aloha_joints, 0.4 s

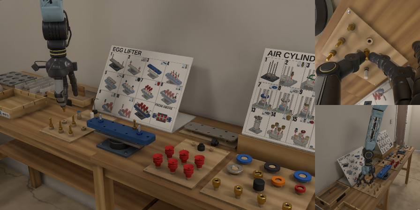R joints -24 74 4 92 -14 14 5, 637 296 889, 0 0 -100, 83 56 0, 3, tips 0 -15 175, 30 96 176, 0 11 178, -30 96 176. Torso joints 867. Base. Camera -279 -722 1381, 79 50 -36, 53 -85 -1
[-0.423, 1.295, 0.064, 1.600, -0.247, 0.252, 0.083, 0.02, 0.000, -0.015, 0.175, 0.030, 0.096, 0.176, 0.000, 0.011, 0.178, -0.030, 0.096, 0.176, 0.867, 0.000, 0.000, 0.000]

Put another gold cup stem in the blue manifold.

[-0.370, 1.184, 0.067, 1.726, -0.260, 0.242, 0.052, 0.00, 0.000, -0.010, 0.173, 0.030, 0.095, 0.177, 0.000, 0.000, 0.173, -0.030, 0.094, 0.176, 0.867, 0.000, 0.000, 0.000]
